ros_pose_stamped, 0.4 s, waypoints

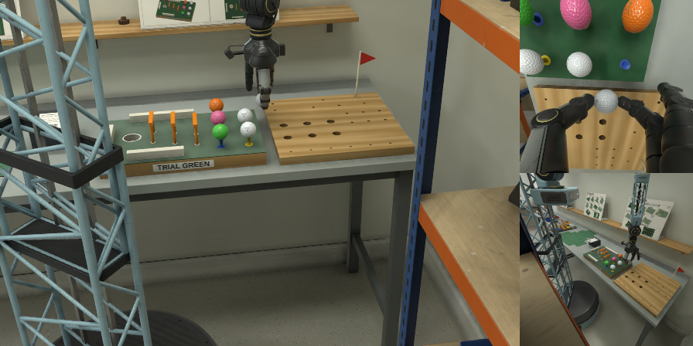R 593 -99 93, 0 0 -100, 78 63 0, 38, tips 0 -32 175, 30 95 177, 0 29 177, -30 94 176. Base. Camera -860 -1033 832, 73 48 -50, 53 -85 -3
pose: {position: {x: 0.5930, y: -0.0994, z: 0.0933}, orientation: {x: 0.431, y: 0.902, z: 0.001, w: 0.002}}
gripper: {position: 0.0377}
thumb: {thumb_x: 0.0000, thumb_y: -0.0322, thumb_z: 0.1755}
index: {index_x: 0.0303, index_y: 0.0951, index_z: 0.1766}
middle: {middle_x: 0.0000, middle_y: 0.0288, middle_z: 0.1775}
ring: {ring_x: -0.0303, ring_y: 0.0940, ring_z: 0.1759}
base: {forward: 0.0000, left: 0.0000, turn_left: 0.000}

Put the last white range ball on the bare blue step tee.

pose: {position: {x: 0.5865, y: -0.0320, z: 0.0846}, orientation: {x: 0.430, y: 0.903, z: 0.001, w: 0.000}}
gripper: {position: 0.0232}
thumb: {thumb_x: 0.0000, thumb_y: -0.0244, thumb_z: 0.1737}
index: {index_x: 0.0303, index_y: 0.0956, index_z: 0.1760}
middle: {middle_x: 0.0000, middle_y: 0.0169, middle_z: 0.1743}
ring: {ring_x: -0.0303, ring_y: 0.0941, ring_z: 0.1759}
base: {forward: -0.0001, left: 0.0000, turn_left: 0.000}
